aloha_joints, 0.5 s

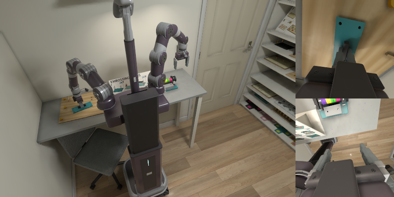R joints 59 7 8 114 0 52 -59, 230 -469 329, 0 -1 -100, 0 -100 1, 94. L joints 30 48 32 76 0 24 71, 424 402 31, 0 0 -100, 98 19 0, 15. Torso joints 906. Base. Camera -915 186 1094, 73 -22 -65, -33 -94 -5
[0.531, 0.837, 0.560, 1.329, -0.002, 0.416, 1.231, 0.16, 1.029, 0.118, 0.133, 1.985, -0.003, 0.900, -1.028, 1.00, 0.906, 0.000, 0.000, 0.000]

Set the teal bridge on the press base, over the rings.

[0.532, 0.772, 0.555, 1.370, -0.002, 0.445, 1.230, 0.00, 1.031, 0.118, 0.133, 1.986, -0.003, 0.900, -1.031, 1.00, 0.906, 0.000, 0.000, 0.000]
